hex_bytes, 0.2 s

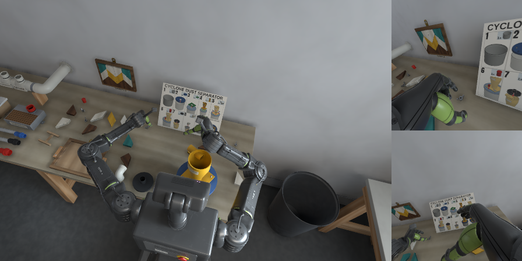R 54 897 710, -64 64 43, 56 0 83, 96, tips 15 -12 123, 21 106 124, 3 107 126, -13 107 121, -28 104 102. L -207 1167 939, 33 92 21, 50 1 -87, 33, tips 15 -14 125, 15 -80 126, 6 -43 75, -10 -40 66, -21 -39 60. Base. Camera 1314, 6 80 60, 100 -7 0

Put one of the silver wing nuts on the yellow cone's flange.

80080080080080080000080080080080080080080080080080080080080080080070B6FE9C0837935770BC18087C17F38088407F37FA8007EF80A8017F37FE7FF7F3800800800
